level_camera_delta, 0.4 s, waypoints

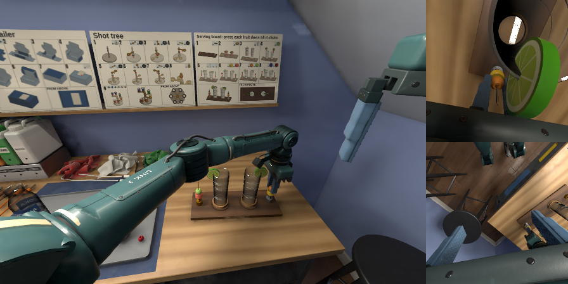R 225 104 143, 0 100 0, -90 0 44, 110. L 218 424 429, 0 100 0, -13 0 99, 20. Base. Head 26 29. Camera 510, 0 48 88, 100 0 0

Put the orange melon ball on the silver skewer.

R500500500 L500501499500500500514 B499500500
